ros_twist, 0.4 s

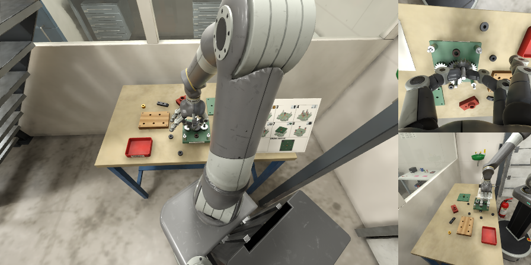R 425 -152 150, 4 5 -100, 56 83 6, 6, tips 0 -18 157, 30 102 173, 0 11 160, -30 102 173. Base. Head -36 55. Camera -2 114 795, 46 -34 -82, -59 -81 0

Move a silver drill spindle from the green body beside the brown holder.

twist: {linear: {x: 0.191, y: 0.082, z: 0.006}, angular: {x: 0.00, y: 0.00, z: 0.00}}
gripper: {position: 0.000}
thumb: {thumb_x: 0.000, thumb_y: 0.000, thumb_z: 0.000}
index: {index_x: 0.000, index_y: -0.008, index_z: 0.002}
middle: {middle_x: 0.000, middle_y: 0.000, middle_z: 0.000}
ring: {ring_x: 0.000, ring_y: -0.011, ring_z: 0.006}
cmd_vel: {linear: {x: 0.000, y: 0.000}, angular: {z: 0.000}}
head: {pan: 0.00, tilt: 0.00}
